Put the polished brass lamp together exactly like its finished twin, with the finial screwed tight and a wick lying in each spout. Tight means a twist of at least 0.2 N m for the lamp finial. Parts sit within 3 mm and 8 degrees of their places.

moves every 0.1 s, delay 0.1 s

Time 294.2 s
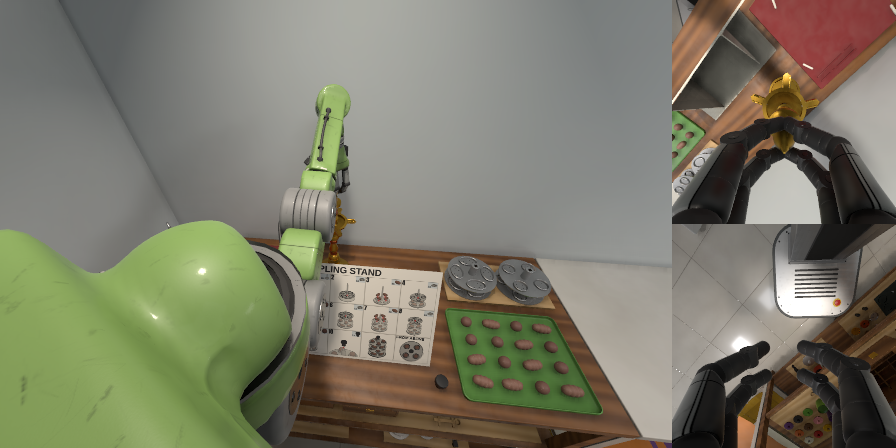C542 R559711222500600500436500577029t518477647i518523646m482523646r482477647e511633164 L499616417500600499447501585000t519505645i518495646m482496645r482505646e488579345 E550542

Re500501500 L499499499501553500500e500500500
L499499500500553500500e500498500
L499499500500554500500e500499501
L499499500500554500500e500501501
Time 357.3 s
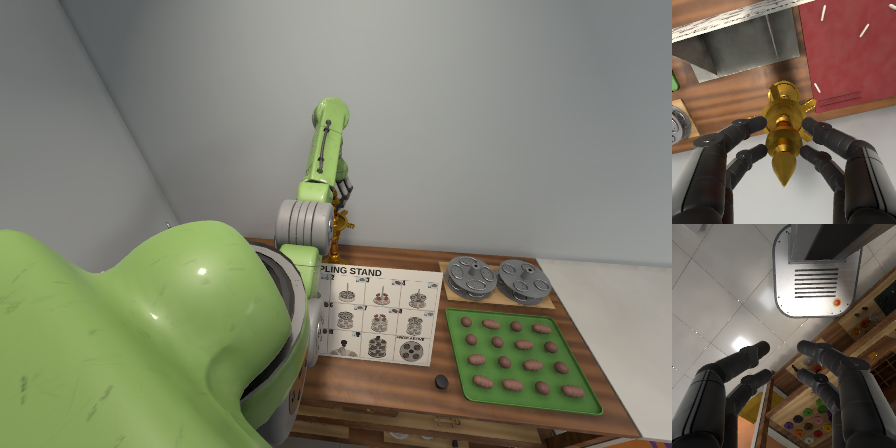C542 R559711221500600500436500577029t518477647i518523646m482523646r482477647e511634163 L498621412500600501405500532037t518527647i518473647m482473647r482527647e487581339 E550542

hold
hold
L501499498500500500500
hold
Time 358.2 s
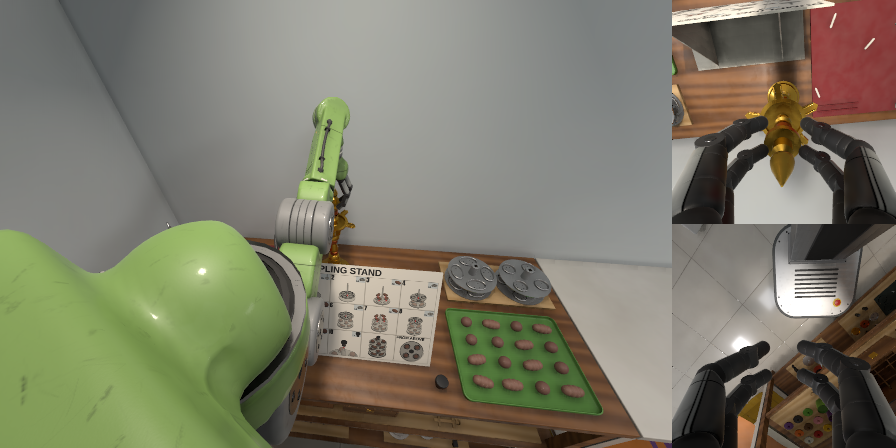C542 R560711221500600500436500577029t518477647i518523646m482523646r482477647e511634163 L498621412500600500403500523033t518524647i518475647m482475647r482525647e487580339 E550542

Lt500495500i500505500m500505500r500495500
L500499498500502500500t500495500i500505500m500505500r500495500
L498499498500512500500t500495500i500505500m500501500r500495500
Re500499500 L497499499500520500500t500495500i500505500r500499500e499508503
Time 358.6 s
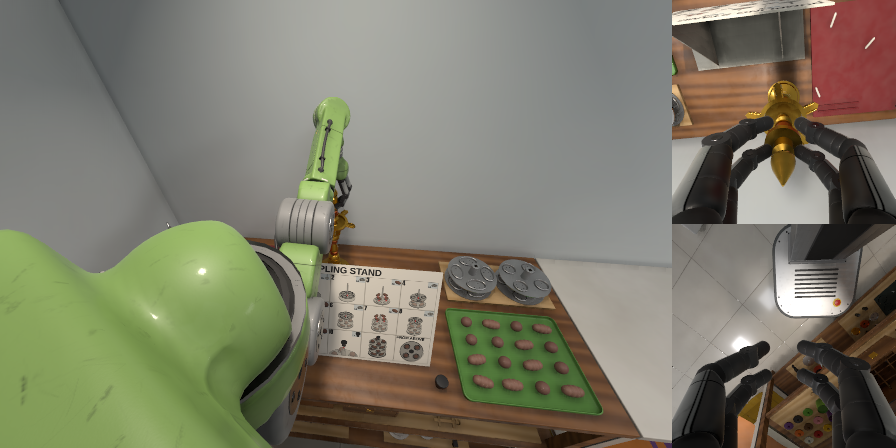C542 R560711221500600500436500577029t518477647i518523646m482523646r482477647e511635163 L498621412500600500403500524020t518518647i518481647m482480647r482520647e487580339 E550542

L497499499500516500500t500495500i500505500
Lt500495500i500505500r500500499
Lt500495500i500505500
Lt500495500i500505500
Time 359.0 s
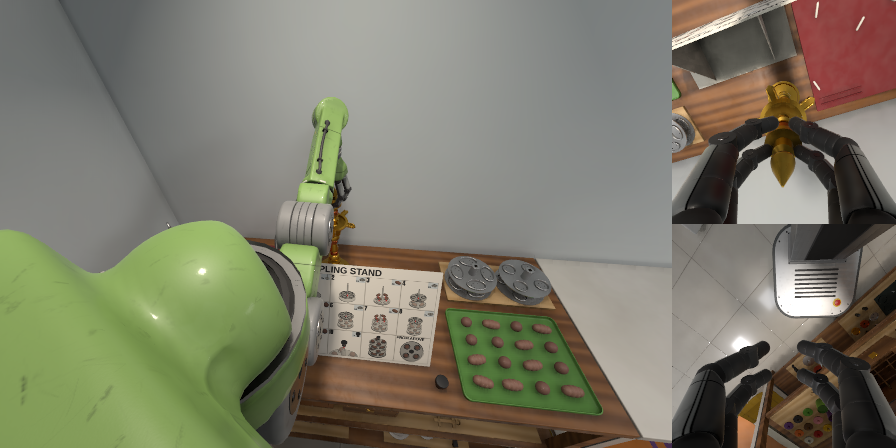C542 R560711221500600500436500577029t518477647i518523646m482523646r482477647e512634163 L497621412500600500410500543009t518512647i518487647m482479647r482519647e487583340 E550542

Lt500495500i500505500
Lt500496500i500505500
Lt500498499i500503498m500504498r500497499
L500499498500501500500t500490494i500515492m500518493r500484494
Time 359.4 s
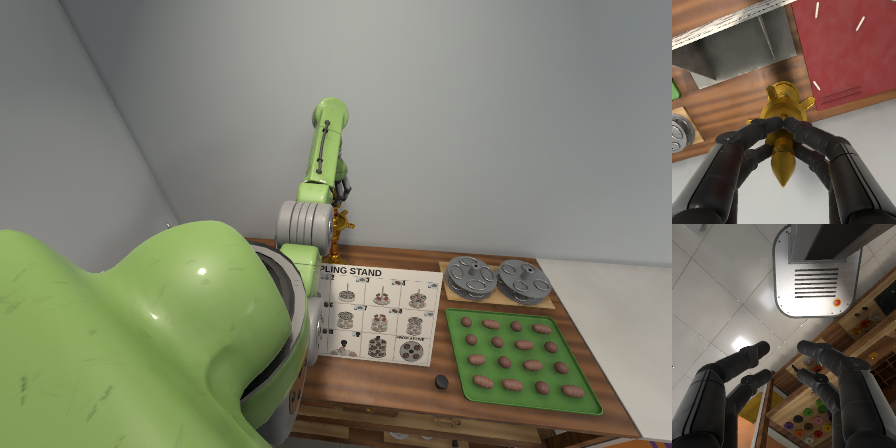C542 R560711221500600500436500577029t518477647i518523646m482523646r482477647e511634163 L497621412500600500409500542000t518506647i518492647m482480647r482520646e487583340 E550542

L498499499500509500500t500480487i500529481m500532484r500469485
L497498500500517500500t500473481i500539471m500542474r500459475
L497498500501514500500m500541475
Lt500475483i500538472
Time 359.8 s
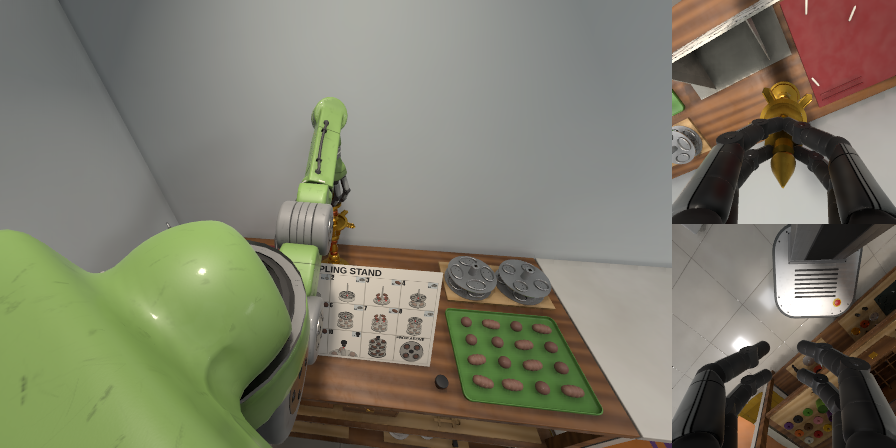C542 R559711221500600500436500577029t518477647i518523646m482523646r482477647e511634163 L497622413500600500417500556000t518503645i518494645m482482646r482517645e487583340 E550542

Lr500461476
hold
hold
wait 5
L498498499500510500500
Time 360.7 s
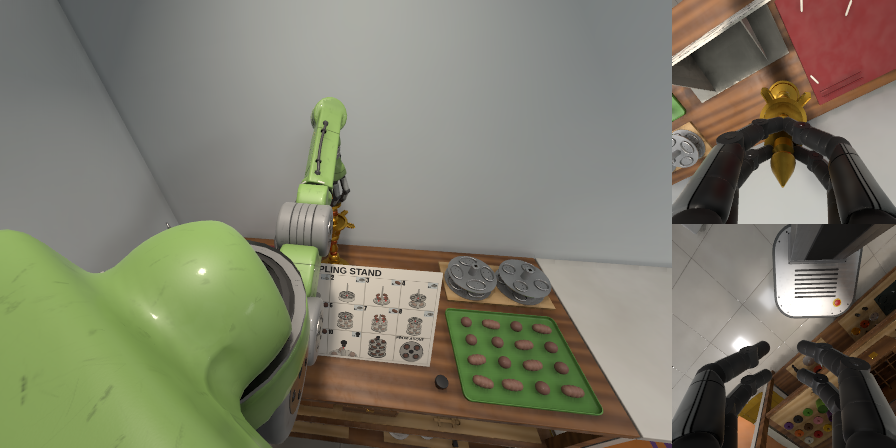C542 R559711221500600500436500577029t518477647i518523646m482523646r482477647e511634163 L496622413500600500418500557000t518503644i518494645m482482646r482517645e487584340 E550542

L498498500500518500500
L498498500500515500500e499498503
hold
hold
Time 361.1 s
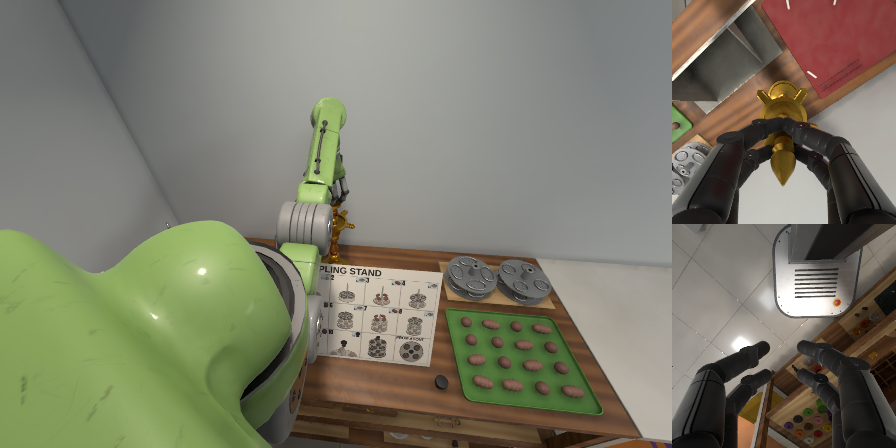C542 R559711221500600500436500577029t518477647i518523646m482523646r482477647e511634163 L496622413500600500428500570000t518503644i518494645m482482646r482517645e486584341 E550542

hold
hold
hold
hold
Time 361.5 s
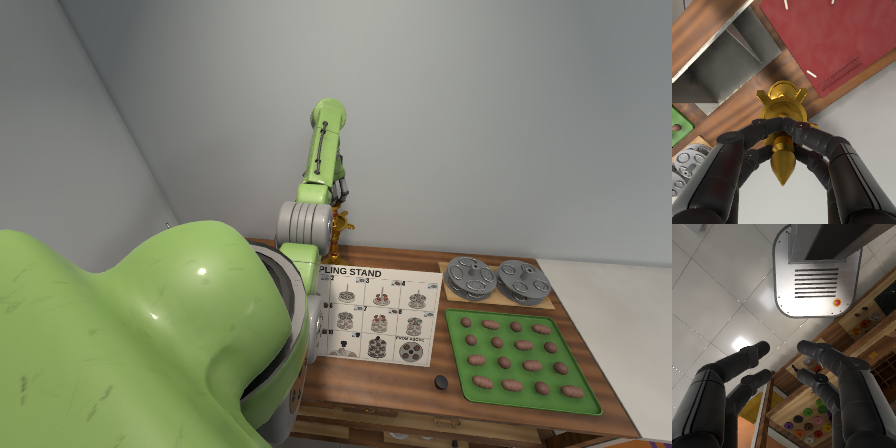C542 R559712221500600500436500577029t518477647i518523646m482523646r482477647e511634163 L496622414500600500429500570000t518503644i518494645m482482646r482517645e486584341 E550542

hold
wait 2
L498498499500511500500
Re500501500 L497498500500519500500e500497502
L498498500500515500500
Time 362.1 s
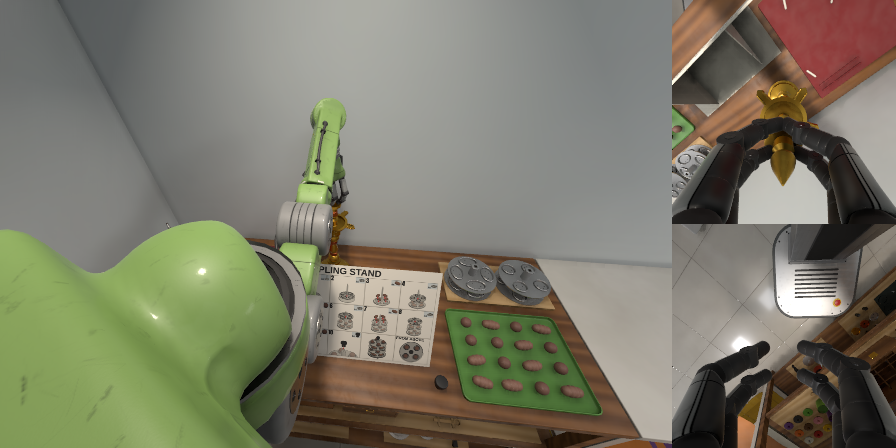C542 R559712221500600500436500577029t518477647i518523646m482523646r482477647e511634163 L496622414500600500433500574000t518503644i518494645m482482646r482517645e486584341 E550542

hold
hold
hold
hold
hold
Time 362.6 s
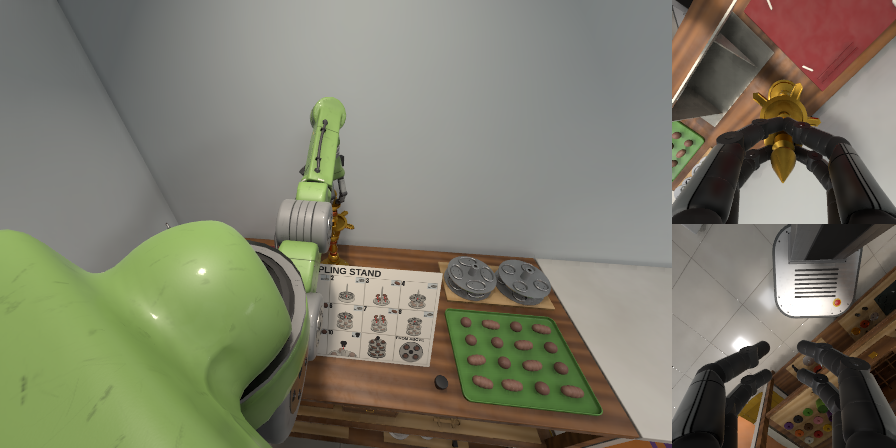C542 R559712221500600500436500577029t518477647i518523646m482523646r482477647e511634163 L496622414500600500442500582000t518503644i518494645m482483646r482516645e486583341 E550542

hold
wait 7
Lt500482489i500528482m500536480r500465481
Lt500498500i500513495m500517495r500484496
Lt500532509i500476507m500485506r500516506
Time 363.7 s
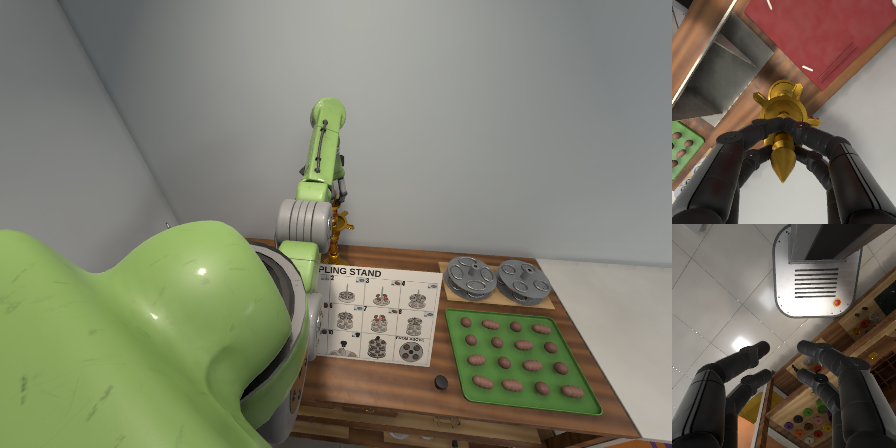C542 R559712221500600500436500577029t518477647i518523646m482523646r482477647e511634163 L496622414500600500443500582000t518504645i518494645m482483646r482516645e486583341 E550542

L497498497t500559506i500448506m500458505r500539506
Lt500558501i500436502m500447500r500548502
Lt500534496i500454496m500462497r500539497
Lt500518494i500475493m500477494r500526494
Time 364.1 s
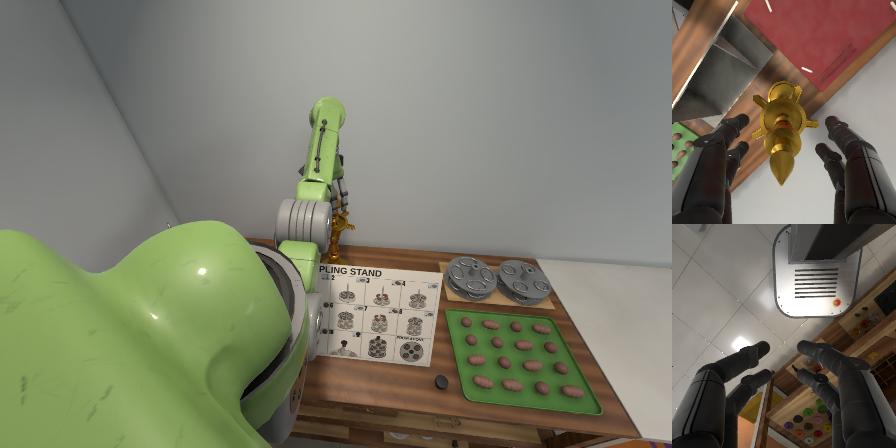C542 R560712221500600500436500577029t518477647i518523646m482523646r482477647e512634163 L496622414500600500443500582103t519561651i518443652m482440651r482555652e487583342 E550542

Lt500511496i500489496
hold
Lm500498499
hold
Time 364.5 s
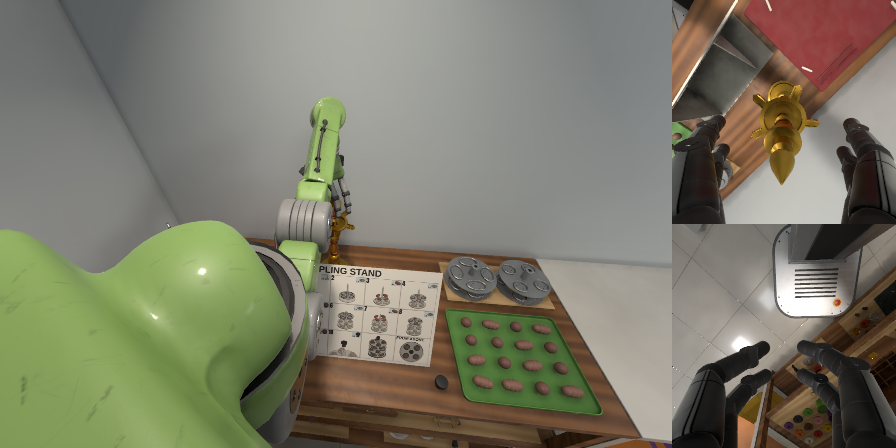C542 R560712221500600500436500577029t518477647i518523646m482523646r482477647e511635163 L496622414500600500443500582126t519575647i518426647m482426647r482573647e486583342 E550542

L499496498t500492500i500504500m500504500r500496500
L499490498t500486500i500510500m500509500r500490500
L500480499i500512500m500512500r500488500
L500467499501500500500t500491500i500511500m500511500r500489500
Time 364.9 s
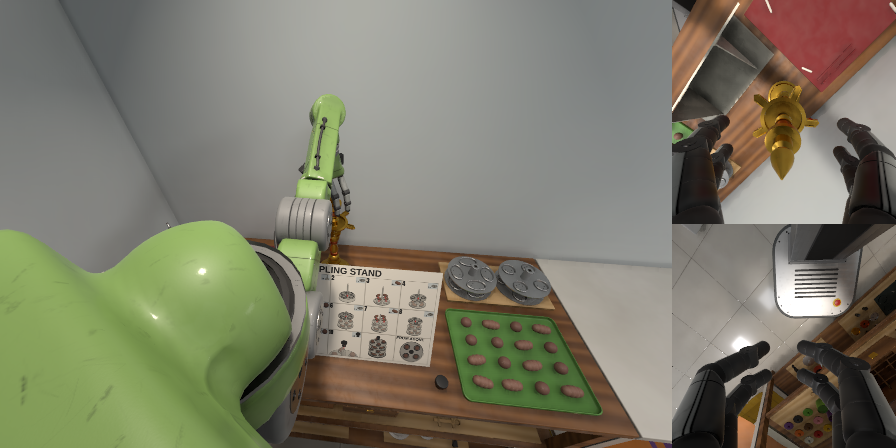C542 R560712221500600500436500577029t518477647i518523646m482523646r482477647e511635163 L496620414500600500443500582115t519565647i518433647m482433647r482566647e487582342 E550542

L497459501501499500500t500494500i500511500m500511500r500489500
Re500501500 L484458511500496500500t500495500i500511500m500511500r500489500e494464515
Re500502500 L469463521499491501500t500495500i500511500m500511500r500489500e487467524
L455475524500484500500t500494500i500511500m500511500r500489499
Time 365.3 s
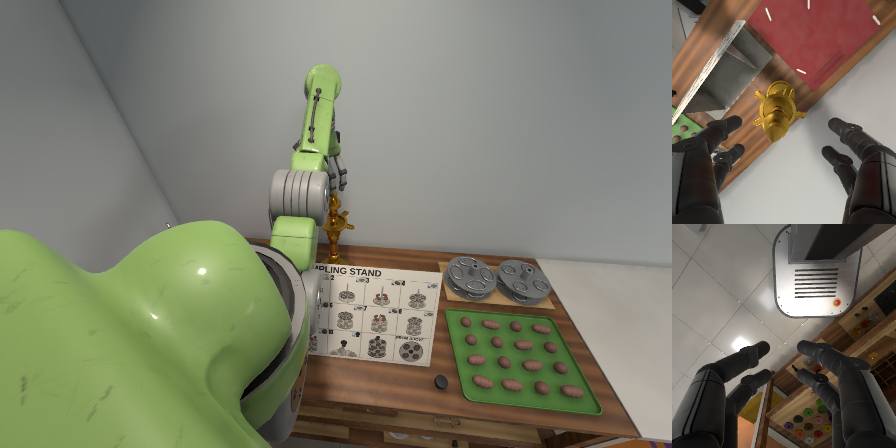C542 R559712222500600500436500577029t518477647i518523646m482523646r482477647e511635164 L491604418500600500440500580093t518556647i518447647m482447647r482553647e485569345 E550542

L445489518501478500500t500493500i500511495m500511495r500488494
L441506505502473499500t500492500i500511491m500512491r500488489
L442518493502470499500t500492499i500512485m500512485r500488486
L447528483502470500500t500491495i500511488m500511488r500489489
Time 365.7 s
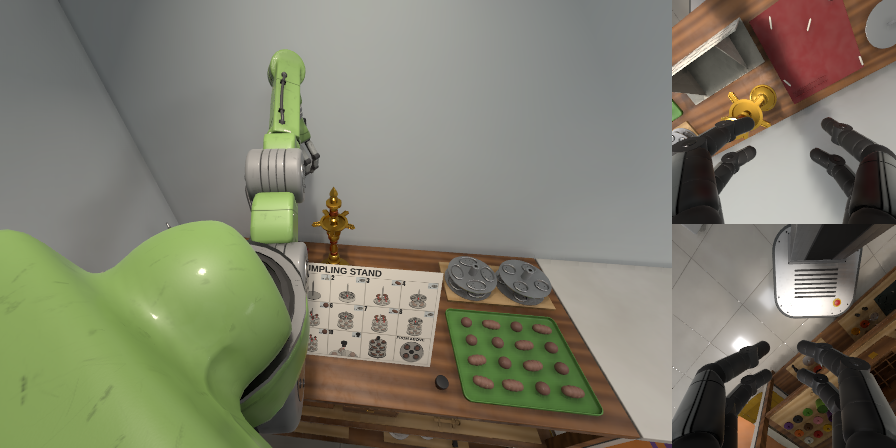C542 R560711221500600500436500577029t518477647i518523646m482523646r482477647e511635163 L469602423501600500417501555070t518548647i518462641m482462640r482537639e475562350 E550542

L452533478502472500500t500491491i500511492m500510492r500490494
L456538475501475500500t500491488i500510497m500510497r500490498
Re501500500 L459541474501476500500t500489489i500511500m500511500r500489500e482541479
L461542473501477500500t500490493i500510500m500511500r500495500e484538477
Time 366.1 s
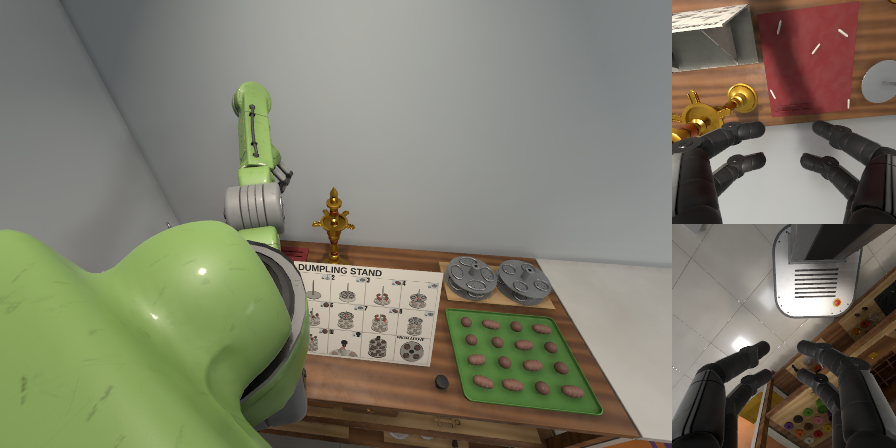C542 R560711221500600500436500577029t518477647i518523646m482523646r482477647e511635163 L449616415501600503402500519044t518535636i518475630m482475630r482524631e465575343 E550542

Re501500499 L462543472500478500500t500492496i500505500m500505500r500495500e486535477
L464544472500480500500t500492499i500504500m500504500r500496500
L465544472500481500500t500492500
L466546472499481500500t500495500
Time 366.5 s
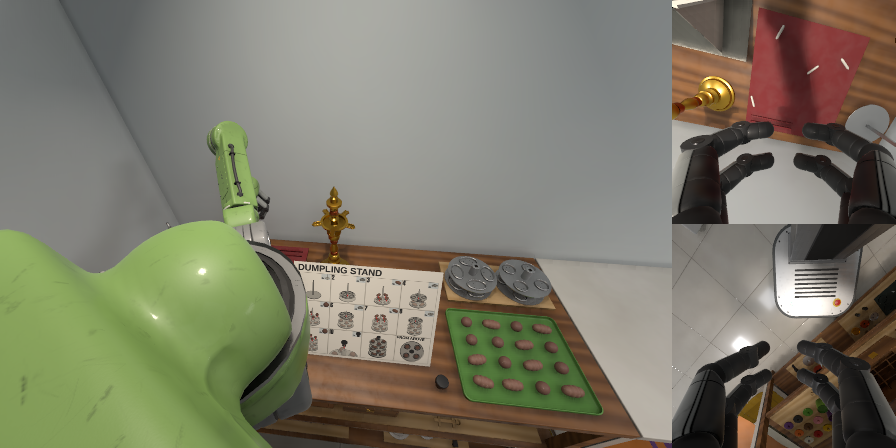C542 R560711221500600500436500577029t518477647i518523646m482523646r482477647e512634163 L434635404500600504401501487025t518524631i518483631m482483631r482518631e459591333 E550542

L467545473500481500500t500495500
L467546473500482501500t500498500
L467547473499483501500t500497498i500505497m500505497r500495497
L468548474499484500500t500498500i500501500m500501500r500499500
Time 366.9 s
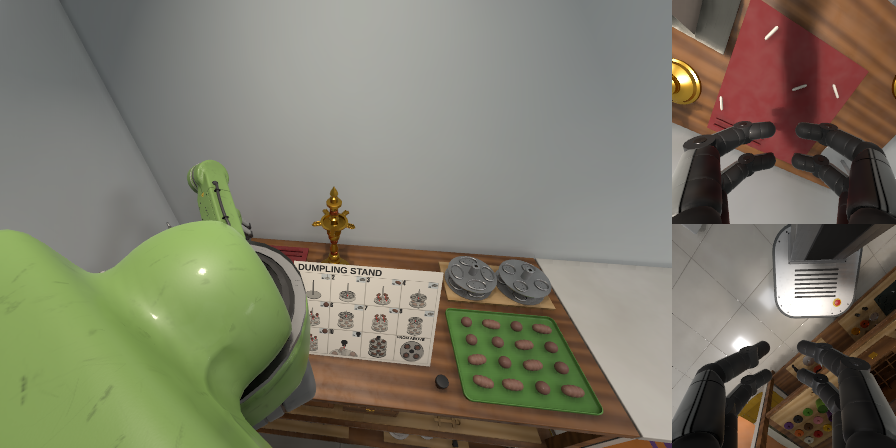C542 R560711222500600500436500577029t518477647i518523646m482523646r482477647e512634163 L419654393499600503408501461018t518518631i518484631m482484631r482516631e455604325 E550542

L468547474500484500500i500499500m500499500r500501500
L468548475500484500500t500499501i500498501r500502501
L468548476500485500500
L469547477499487500500
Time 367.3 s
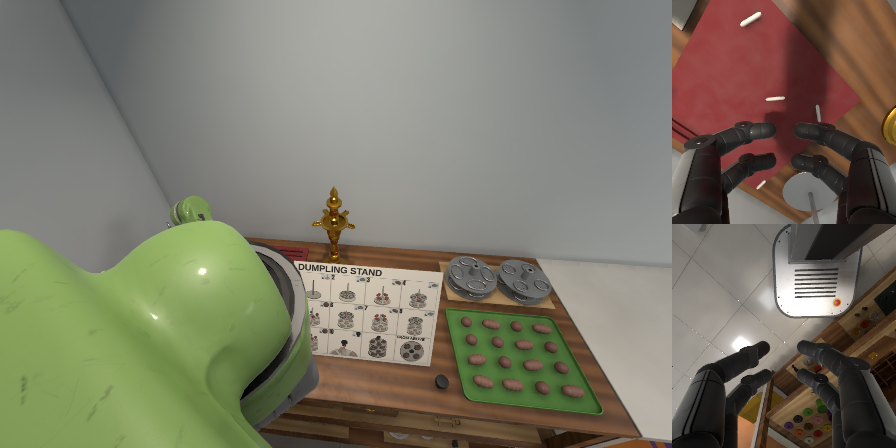C542 R560711222500600500436500577029t518477647i518523646m482523646r482477647e512634163 L405675383500600502420501441016t518516631i518484630m482484630r482516630e450613319 E550542

L471545479499488500500
L474540482500489501500
L479533486500492501500
L486524491500495501500
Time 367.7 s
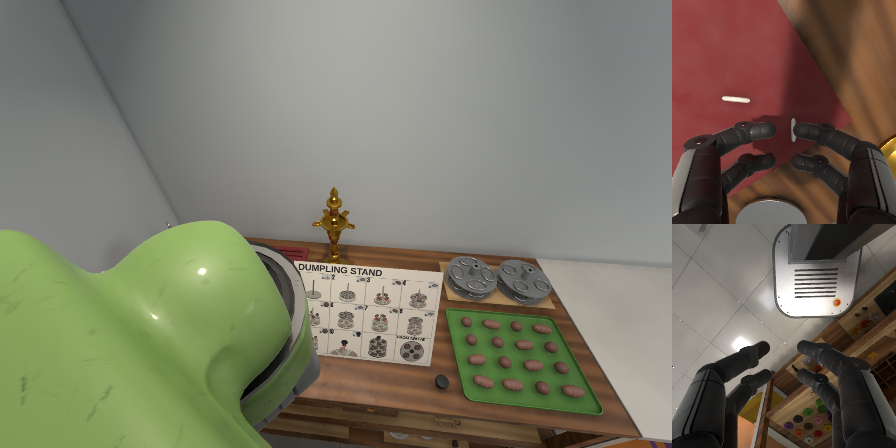C542 R560711222500600500436500577029t518477647i518523646m482523646r482477647e512634163 L393693375500600500431501428016t518516631i518484630m482484630r482516630e444619317 E550542

L492516495500497500500
L497507498
hold
hold
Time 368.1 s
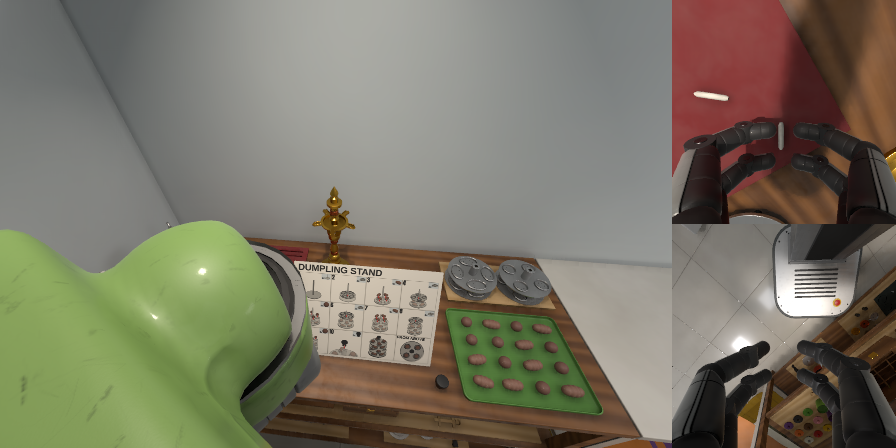C542 R560711221500600500436500577029t518477647i518523646m482523646r482477647e512634164 L390700373501600500434501425016t518516631i518484630m482484630r482516630e440620317 E550542

hold
hold
L501499500
L502499501
hold
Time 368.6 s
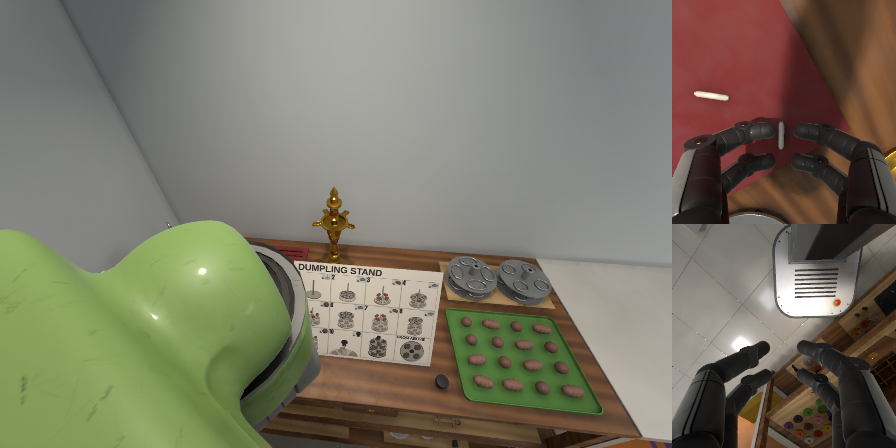C542 R560711222500600500436500577029t518477647i518523646m482523646r482477647e512634164 L390700373501600500434501425016t518516631i518484630m482484630r482516630e441620317 E550542

hold
L501499500
hold
L501501500
L503509500500499501500
L504516500
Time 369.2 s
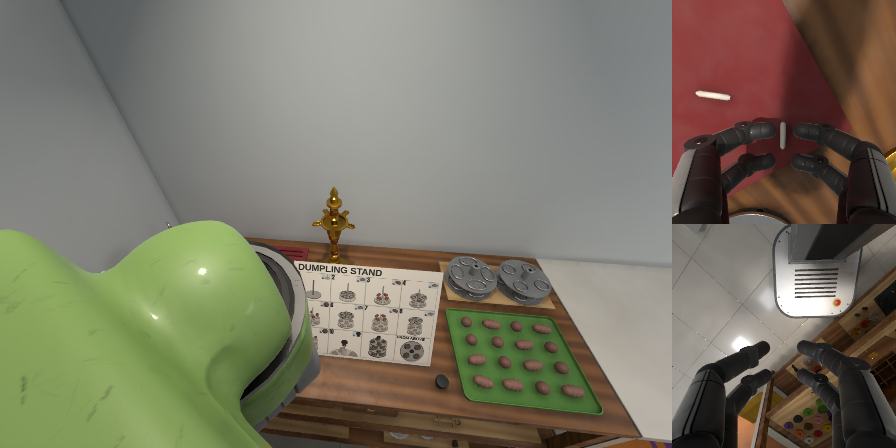C542 R560711222500600500436500577029t518477647i518523646m482523646r482477647e512634164 L390700374501600500434501425016t518516631i518484630m482484630r482516630e441620318 E550542

L503520500
L501520499
L501517499
L501512499
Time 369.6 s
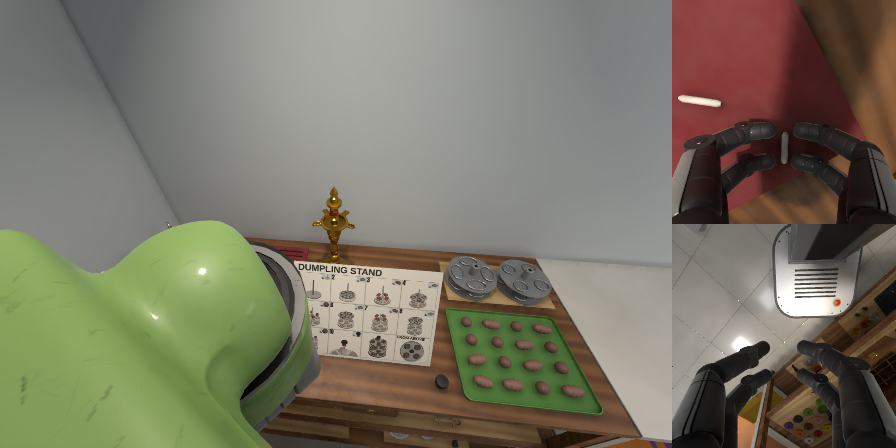C542 R560711222500600500436500577029t518477647i518523646m482523646r482477647e512634163 L391708374500600500434500425016t518516631i518484630m482484630r482516630e440621319 E550542

hold
hold
hold
Lt500499500m500501500r500499500
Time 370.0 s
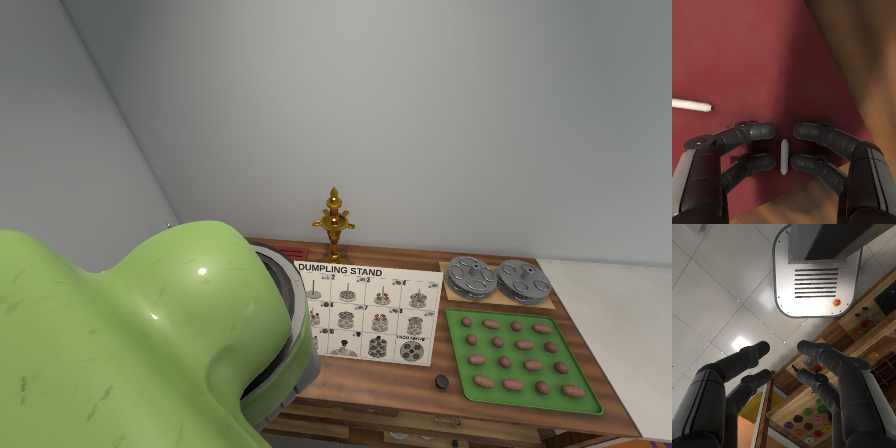C542 R560711222500600500436500577029t518477647i518523646m482523646r482477647e512634164 L391711374500600500434500425015t518516630i518484630m482484630r482516630e439621320 E550542

Lt500495500i500504500m500504500r500495500
hold
Li500504500m500504500
Lt500497501i500504501m500504501r500496501
Li500504501m500504501r500496501
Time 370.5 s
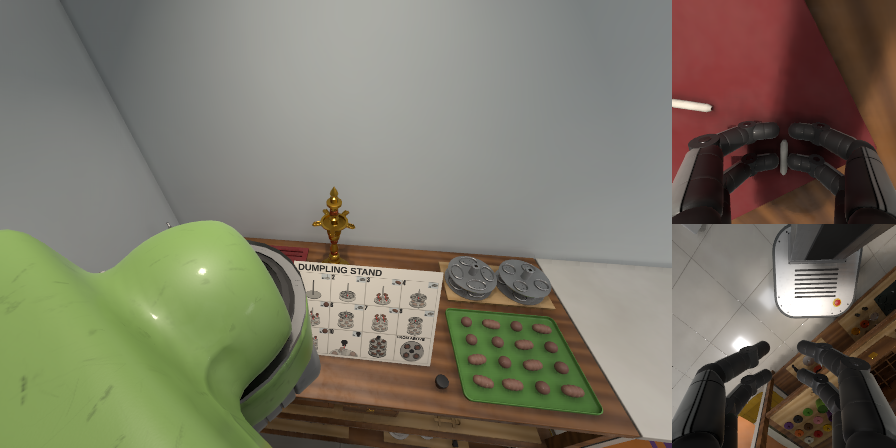C542 R560711222500600500436500577029t518477647i518523646m482523646r482477647e512634164 L391711374500600500434500425007t518511630i518488630m482488630r482511630e439621320 E550542

Lt500497500i500504500m500505500r500495500
Lt500496500i500505500m500500499r500501500
Lt500496500i500505500
Lt500501500i500501500m500502499r500498499
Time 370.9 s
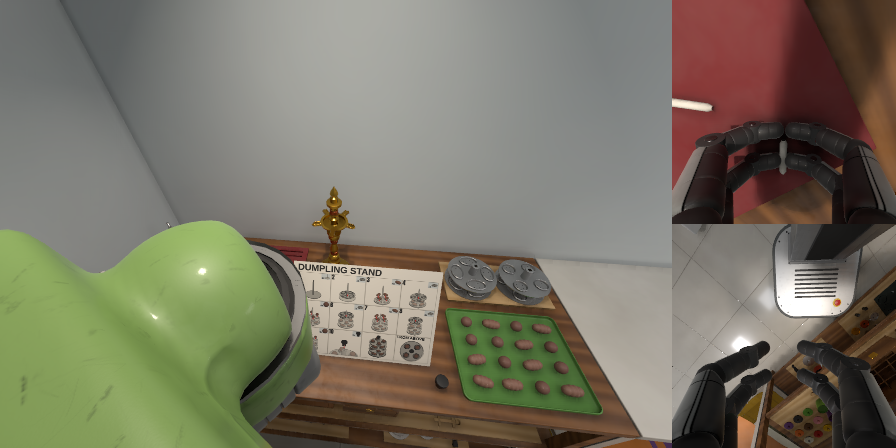C542 R560711222500600500436500577029t518477647i518523646m482523646r482477647e512634164 L391711374500600500434500425000t518508631i518492631m482490631r482509631e439621320 E550542

Lt500500499i500503498m500506498r500494498
L501498499t500499498i500504497m500507498r500493497
L501494499m500506497
L500491500r500494497
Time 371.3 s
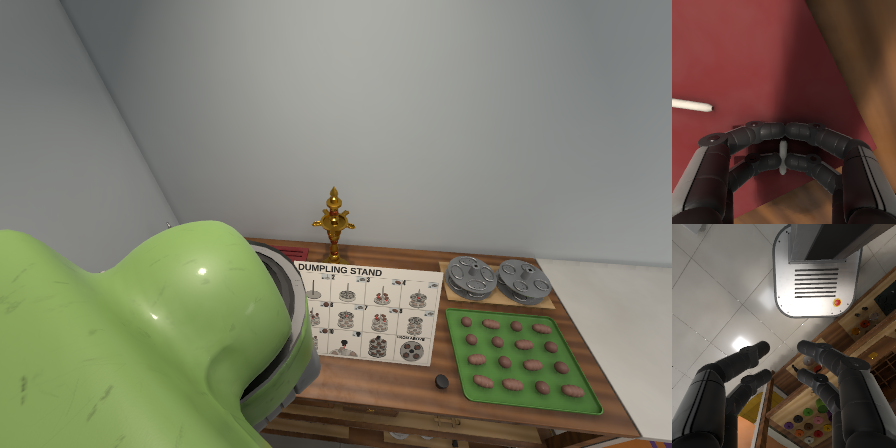C542 R560711222500600500436500577029t518477647i518523646m482523646r482477647e512634163 L391710374500600500434500425000t518507630i518494630m482490631r482509631e440621319 E550542

L500489499
L501486499
L501483499
L503475501500501500500
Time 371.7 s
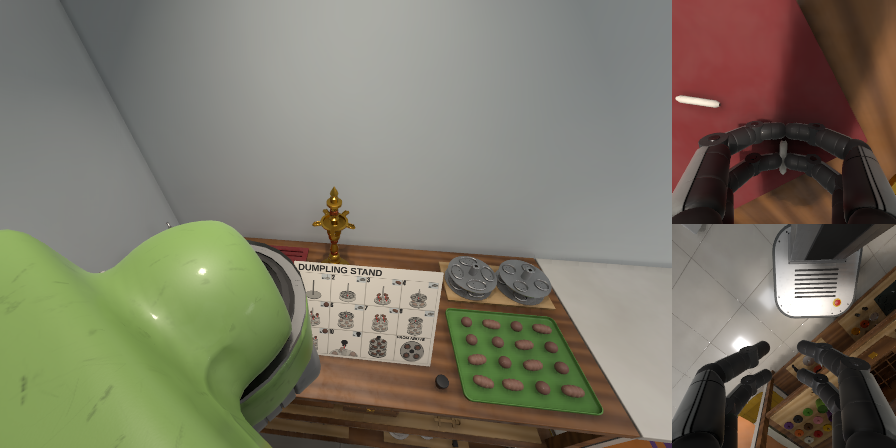C542 R560711221500600500436500577029t518477647i518523646m482523646r482477647e512634163 L391706374500600500434500425000t518507630i518494630m482491631r482508631e441621318 E550542

L505464502500504500500
L512455505500508500500
L520448508500512500500e514494497
Re500500499 L530447511500517501500e517493498
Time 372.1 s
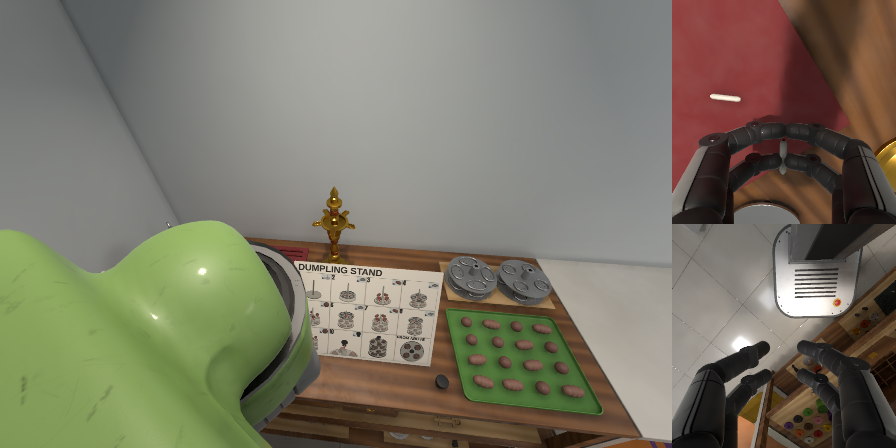C542 R560711221500600500436500577029t518477647i518523646m482523646r482477647e512634163 L393692375499600501430500429000t518507630i518494630m482491630r482508631e444619316 E550542

L537449513501520501500e519491499
L543454515501522500500
L546459516501522500500
L550464515500522500500
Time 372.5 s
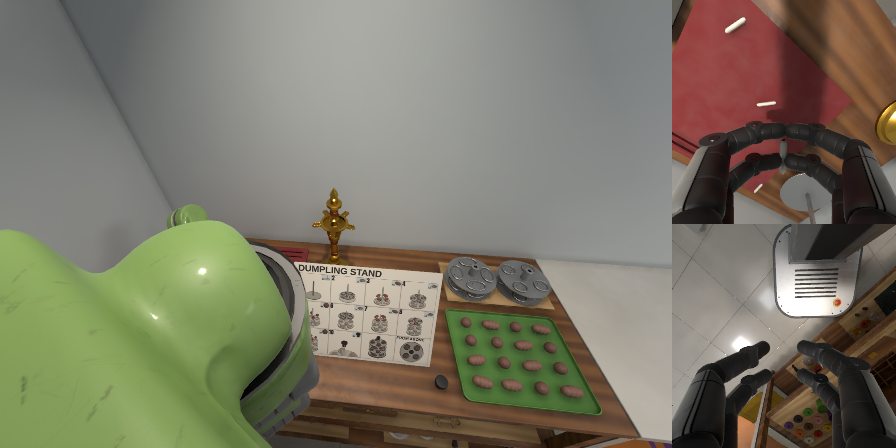C542 R560712222500600500436500577029t518477647i518523646m482523646r482477647e512635164 L407673380497600503414499450000t518507630i518494630m482491630r482508631e452618315 E550542

L553466514500520499500
L556469514501518499500
L557472513502516499500
L559475511501512499500
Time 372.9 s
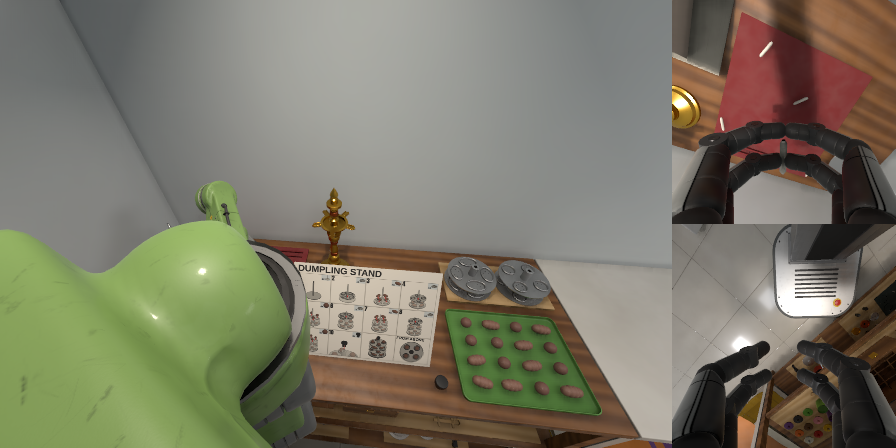C542 R560712222500600500436500577029t518477647i518523646m482523646r482477647e512635163 L429658386498600505403499476000t518507630i518494630m482491630r482508630e461613314 E550542

L561477510501509499500
L561479508
L562481506501500499500
L562483505501495500500
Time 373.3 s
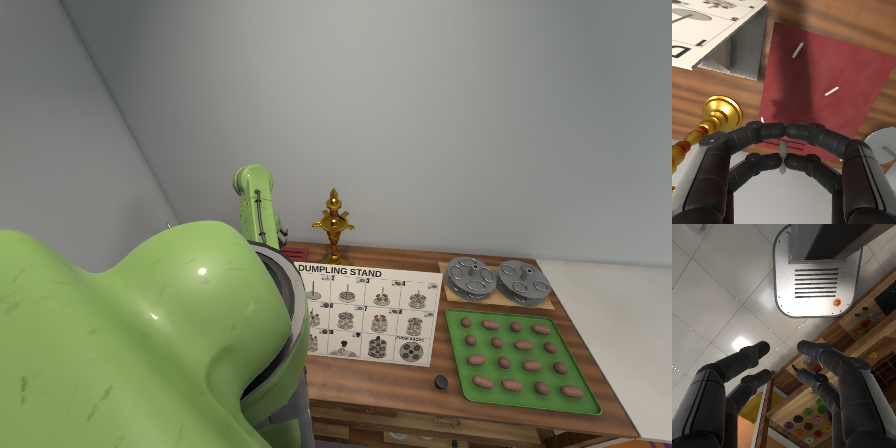C542 R560712222500600500436500577029t518477647i518523646m482523646r482477647e512635163 L453649391499600508401499489000t518507630i518494630m482491630r482508630e470609314 E550542

L563485503501490500500e522494502
L563486502500483499500e522497506
Re499502499 L563486501500477499500e523492507
Re500501500 L563487502500469498500e524483509
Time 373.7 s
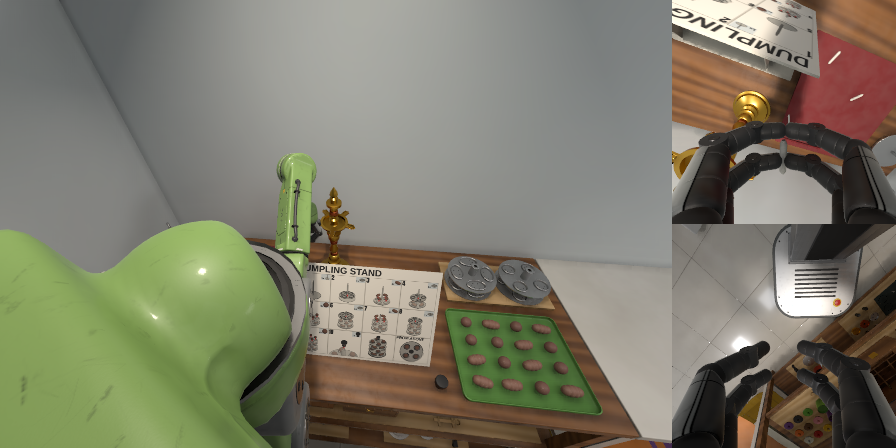C542 R560711222500600500436500577029t518477647i518523646m482523646r482477647e512635163 L479642392497600509403499475000t518507630i518494630m482491630r482508630e479605315 E550542

Re500501499 L561489503499461498500e525480513
Re500501499 L556490509498456497500e524476521
Re500501499 L548492517498454496500e522472527
L536495526498463496500e517478533
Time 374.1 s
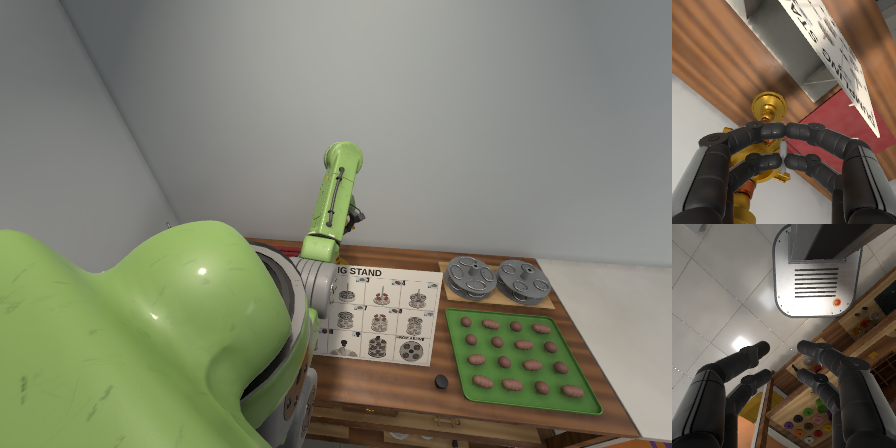C542 R559711222500600500436500577029t518477647i518523646m482523646r482477647e511635163 L504637395494600505429499430000t518507630i518494630m482491630r482508630e490597320 E550542

L523499534498477495500e512487537
L511503531499490495500t500498499
L503506522
L500505510501501498500
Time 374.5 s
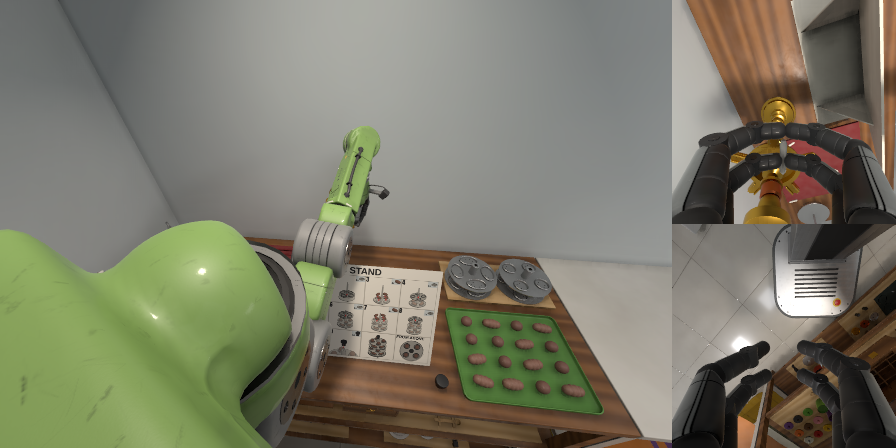C542 R559710221500600500436500577029t518477647i518523646m482523646r482477647e511635163 L516636406498600499460498408000t518507630i518494630m482491630r482508630e495589334 E550542

L499501503
L499499499
hold
L499500499501500500500
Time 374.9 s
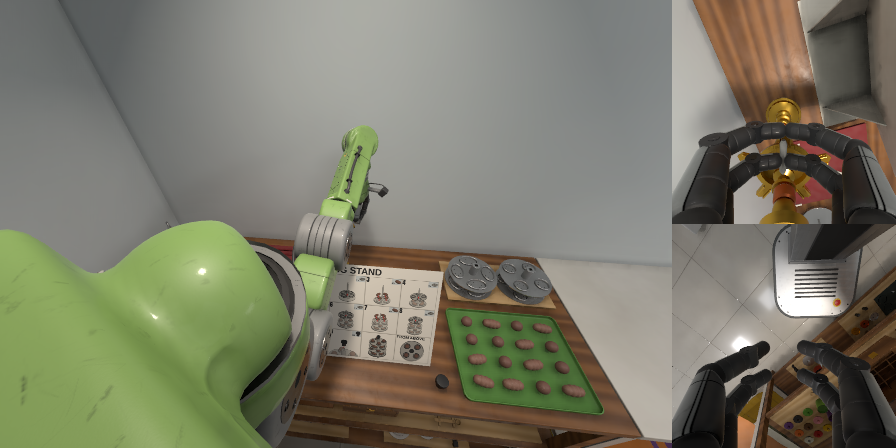C542 R559710221500600500436500577029t518477647i518523646m482523646r482477647e511635163 L516637409500600499459499409000t518507630i518494630m482491630r482508630e496589337 E550542

Re501493501 Le500503499
hold
hold
hold
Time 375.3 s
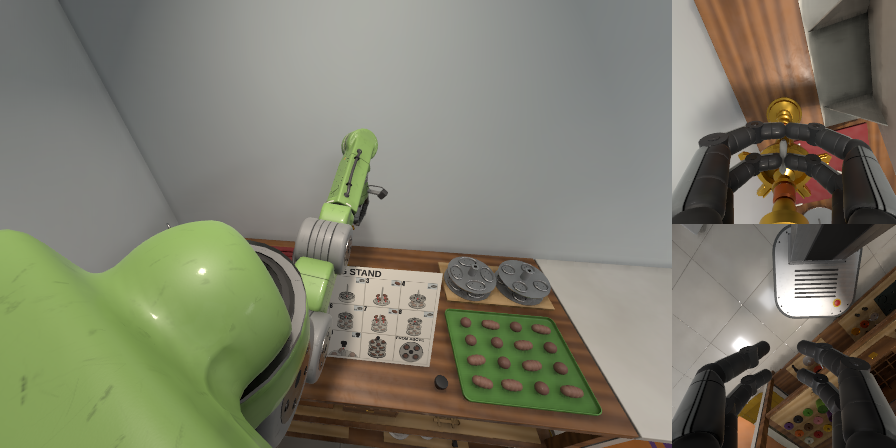C542 R560712221500600500436500577029t518477647i518523646m482523646r482477647e511635163 L516639410500600500459500409000t518507630i518494630m482491630r482508630e495592336 E550542

hold
L500498498
L500498497
hold
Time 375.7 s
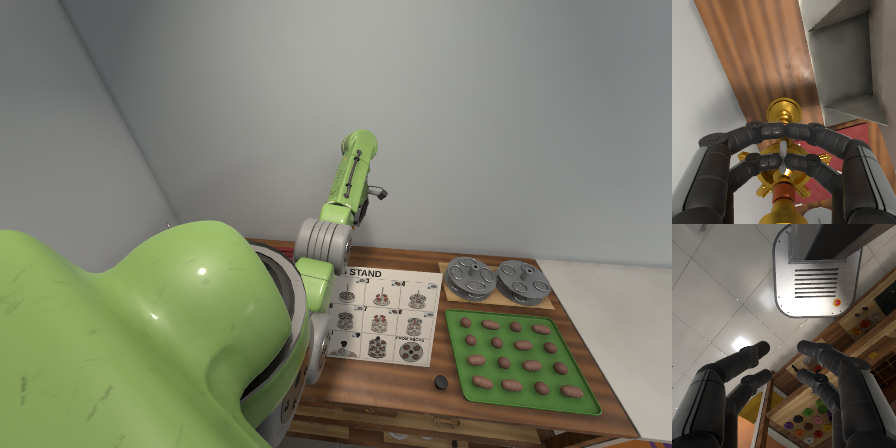C542 R559712221500600500436500577029t518477647i518523646m482523646r482477647e511635163 L516639410500600500459500409000t518507630i518494630m482491630r482508630e495592336 E550542

hold
hold
L499504498
L498510497500499500500
L498514497
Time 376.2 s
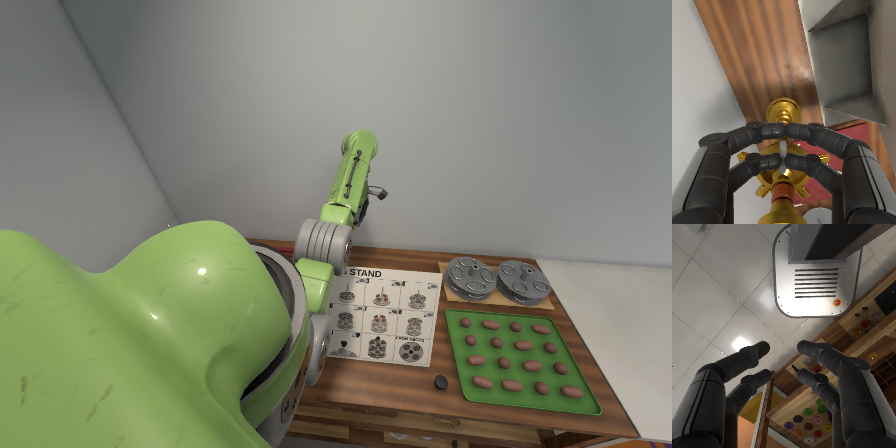C542 R559712221500600500436500577029t518477647i518523646m482523646r482477647e511635163 L516640409500600500459500409000t518507630i518494630m482491630r482508630e495592336 E550542

L499514498
L500512498
L500509498
hold
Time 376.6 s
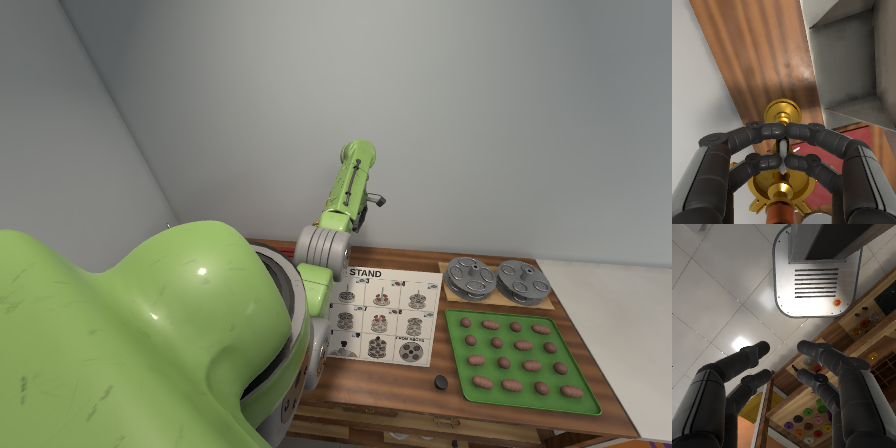C542 R559712221500600500436500577029t518477647i518523646m482523646r482477647e511635163 L515646409500600500460500408000t518507630i518494630m482491630r482508630e495596335 E550542

L500500499
hold
hold
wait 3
L499500499
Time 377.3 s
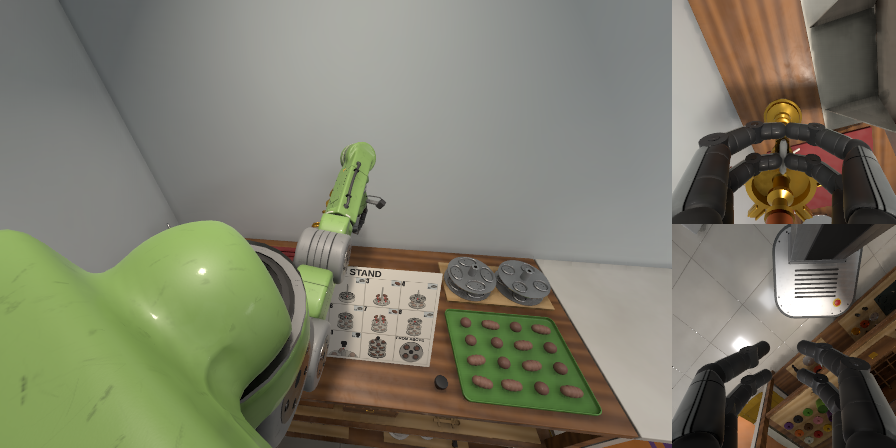C542 R560712222500600500436500577029t518477647i518523646m482523646r482477647e511635163 L515647409500600500460500408000t518507630i518494630m482491630r482508630e495597335 E550542

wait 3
Lt500499499i500502499m500504498r500496498
Lt500503500i500497500m500500499r500500499
Lt500507501i500492501m500495500r500506500
Lt500508501i500490501m500493500r500507500
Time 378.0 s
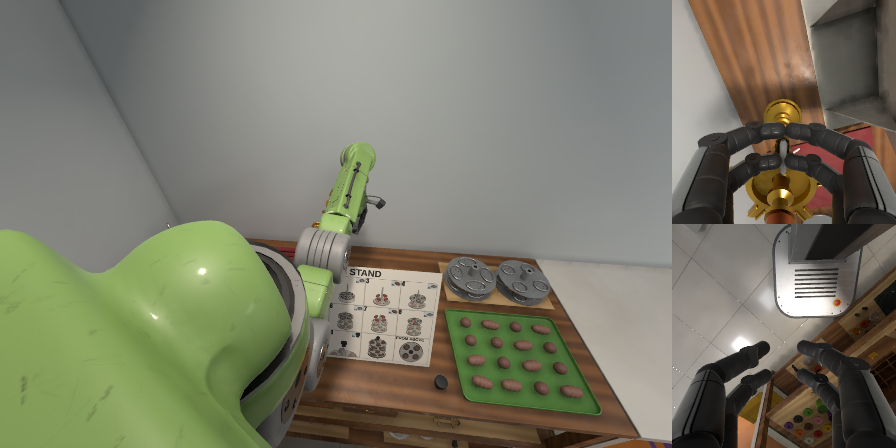C542 R559712222500600500436500577029t518477647i518523646m482523646r482477647e511635163 L515647409500600500460500408000t518509630i518493630m482490630r482509630e495597335 E550542

Lm500493501r500508501
Lm500494501r500506501
Lr500502500
hold
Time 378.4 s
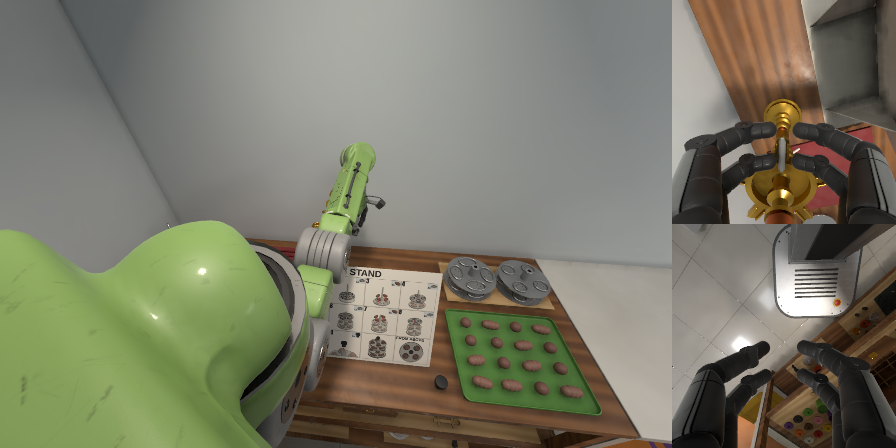C542 R560712222500600500436500577029t518477647i518523646m482523646r482477647e511635163 L515647409500600500460500408015t518516631i518484631m482484630r482517631e495597335 E550542

L500495498m500500501r500499500
L500486498m500502500
L503475500500502499500
L509464502499504498500
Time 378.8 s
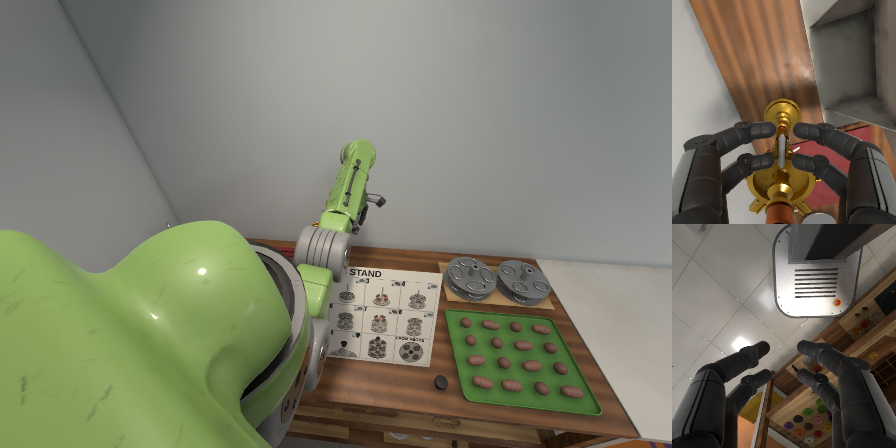C542 R559712221500600500436500577029t518477647i518523646m482523646r482477647e511635163 L515644409500600500460500408016t518516631i518484631m482483631r482516631e495595335 E550542

L514455506498507496500e506471517
L518446512497509494500e507465526
Re500502500 L513441519496507493500e504455531
Re500502500 L503439524496501492500e497446532
